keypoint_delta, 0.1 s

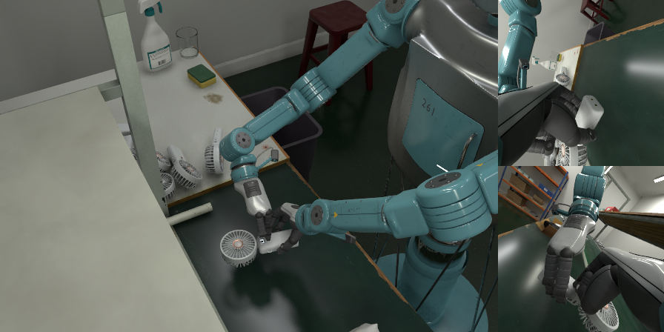R 8 961 767, 16 94 -31, 18 -34 -92, 0, tips 22 45 80, 17 48 125, 6 44 75. L 33 982 770, -48 87 -10, 21 0 -98, 36, tips 16 -17 124, 22 -68 125, 4 -69 125. Camera 1073, -2 69 72, 100 3 0

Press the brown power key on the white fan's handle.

R501477500499500502499500502t500500500i500500500m500500500 L500498500495499515502499485t502459486i498525490m501514494
